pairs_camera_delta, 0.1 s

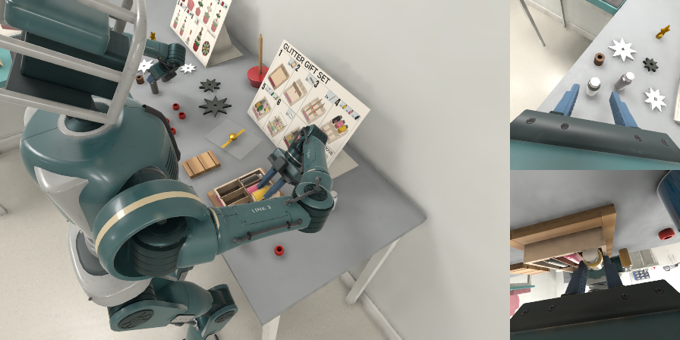R 29 59 996, -65 71 26, 51 67 -54, 29. L -377 -360 1288, -55 10 83, 63 -60 49, 56. Base. Camera 868, 0 -63 -78

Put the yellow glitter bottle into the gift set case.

R: position x=+0 y=+0 z=+0 rotation rx=+0.1 ry=+0.0 rz=+0.0 grip=-5 | L: position x=+0 y=+0 z=+0 | base forward=+0 left=+0 turn_left=+0.0
